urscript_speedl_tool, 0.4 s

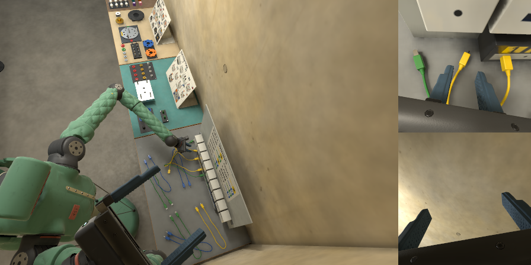R -3 342 50, 76 0 65, 60 36 -71, 110. L 81 1551 649, 68 74 5, 6 0 -100, 35. Base. Camera 2463, 9 89 45, 100 -10 0

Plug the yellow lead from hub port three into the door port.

speedl(in_tool([0.000, 0.002, 0.000, 0.00, 0.00, 0.00]), a=5) # right
rq_move(0) # right
speedl(in_tool([0.001, 0.000, 0.014, 0.00, 0.00, 0.00]), a=5) # left
rq_move(174) # left
set_base([0.000, 0.000, 0.003])
